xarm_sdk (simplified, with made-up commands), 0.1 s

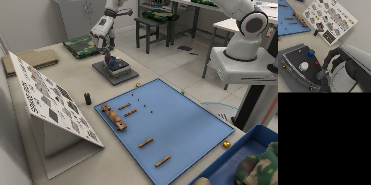R 803 9 97, 0 0 -100, 50 87 0, 14, tips 18 41 154, 32 90 156, 9 64 99, -14 59 87, -31 58 79. Base. Camera 537 955 551, 7 -79 -61, -100 -8 -2
arm.set_servo_cartesian([802.9, 8.8, 96.5, -179.9, -0.1, 150.2])
arm.set_gripper_position(89)
arm.move_thumb(18.3, 41.0, 154.4)
arm.move_index(31.9, 89.6, 156.2)
arm.move_middle(8.8, 63.6, 98.7)
arm.move_ring(-14.3, 59.3, 87.3)
arm.move_little(-31.0, 58.2, 79.1)
base.move(0.0, 0.0, 0.0)

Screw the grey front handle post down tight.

arm.set_servo_cartesian([803.0, 8.7, 96.6, -179.9, -0.1, 150.2])
arm.set_gripper_position(30)
arm.move_thumb(7.7, 48.2, 153.9)
arm.move_index(40.9, 83.4, 155.7)
arm.move_middle(8.7, 63.6, 98.4)
arm.move_ring(-14.4, 59.0, 86.5)
arm.move_little(-30.3, 58.3, 78.8)
base.move(0.2, 0.1, 0.0)
